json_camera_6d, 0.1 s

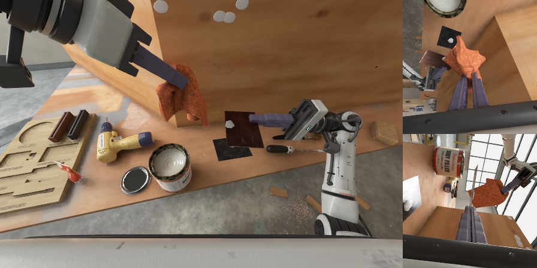R 156 -43 404, -100 -4 3, 0 -62 -78, 0. L -49 -114 280, 50 6 86, -70 -56 44, 11. Base. Head 0 51. Camera 1364, 0 -62 -78
{"right": {"position": [0.156, -0.043, 0.404], "rotation": [-0.056, 0.782, -0.621, 0.000, -0.622, -0.783], "gripper": 0.000}, "left": {"position": [-0.049, -0.114, 0.280], "rotation": [-0.511, 0.824, 0.245, -0.695, -0.564, 0.445], "gripper": 0.011}, "base": [0.000, 0.000, 0.000], "head": [0.000, 0.898]}

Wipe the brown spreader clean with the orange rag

{"right": {"position": [0.155, -0.043, 0.403], "rotation": [-0.056, 0.782, -0.621, 0.001, -0.622, -0.783], "gripper": 0.000}, "left": {"position": [-0.037, -0.113, 0.276], "rotation": [-0.522, 0.812, 0.260, -0.670, -0.579, 0.464], "gripper": 0.006}, "base": [0.000, 0.000, 0.000], "head": [0.000, 0.898]}
